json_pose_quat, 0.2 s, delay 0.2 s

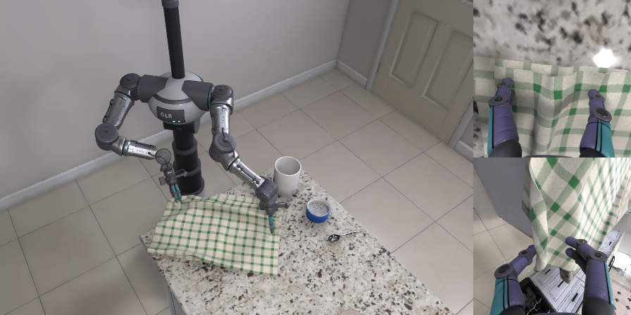R 344 70 932, 56 39 -73, 53 50 68, 32, tips 0 -23 96, 8 21 98, -8 21 97. L 363 449 926, -3 21 -98, 100 2 -3, 83, tips 0 49 96, 8 -50 97, -8 -49 97. Camera 1253 469 2186, -68 -12 -73, -19 98 1
{"right": {"position": [0.344, 0.070, 0.932], "rotation": [0.189, 0.387, 0.845, 0.318], "gripper": 0.032, "thumb": [0.000, -0.023, 0.096], "index": [0.008, 0.021, 0.098], "middle": [-0.008, 0.021, 0.097]}, "left": {"position": [0.363, 0.449, 0.926], "rotation": [0.083, -0.697, -0.710, -0.063], "gripper": 0.083, "thumb": [0.000, 0.049, 0.096], "index": [0.008, -0.050, 0.097], "middle": [-0.008, -0.049, 0.097]}}

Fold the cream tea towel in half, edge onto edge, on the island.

{"right": {"position": [0.319, 0.054, 0.944], "rotation": [0.165, 0.394, 0.860, 0.279], "gripper": 0.044, "thumb": [0.000, -0.029, 0.096], "index": [0.008, 0.027, 0.097], "middle": [-0.008, 0.027, 0.097]}, "left": {"position": [0.363, 0.450, 0.924], "rotation": [0.085, -0.697, -0.710, -0.060], "gripper": 0.073, "thumb": [0.000, 0.045, 0.098]}}
